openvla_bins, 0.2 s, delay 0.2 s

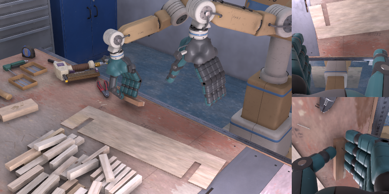R -99 -21 1694, 14 87 48, 71 -43 56, 19, tips 0 -23 178, 43 22 183, 14 22 183, -14 22 183, -43 22 183. L 162 -40 1264, -3 87 50, -76 -34 55, 156, tips 0 97 180, 43 -93 183, 14 -93 183, -14 -93 183, -43 -93 183. Camera 886, 3 -87 -50

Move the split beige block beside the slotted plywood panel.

128 128 128 128 128 128 7 128 128 128 128 128 128 128 127 128 128 128 128 128 128 128 128 128 128 128 128 128 255 128 128 128 128 128 128 128 128 128 128 128 128 128 128 128
